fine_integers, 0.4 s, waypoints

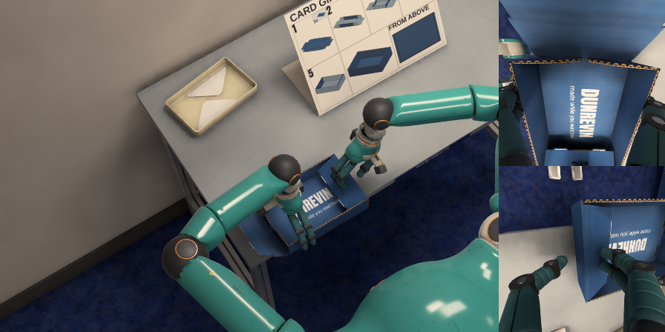R 482 -137 48, 0 29 -96, 1 96 29, 46, tips 0 -30 146, 12 33 147, -12 33 147. L 480 47 34, 1 0 -100, 100 -2 1, 126, tips 0 91 135, 12 -88 138, -12 -88 138. Base. Camera -219 395 1676, 46 -18 -87, -52 -85 -10
48150,-13651,4762,222,31043,4622,4600,0,-3047,14554,1151,3266,14739,-1152,3260,14737,48043,4661,3435,22389,21990,74,12610,0,9058,13539,1151,-8759,13766,-1152,-8772,13775,0,0,0

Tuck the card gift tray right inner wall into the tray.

48233,-14829,2908,324,31335,1091,4438,0,-3096,14536,1152,3122,14700,-1152,2975,14661,48012,4645,3262,22438,22008,30,12610,0,8798,13684,1151,-8543,13873,-1151,-8557,13883,-7,-4,-3
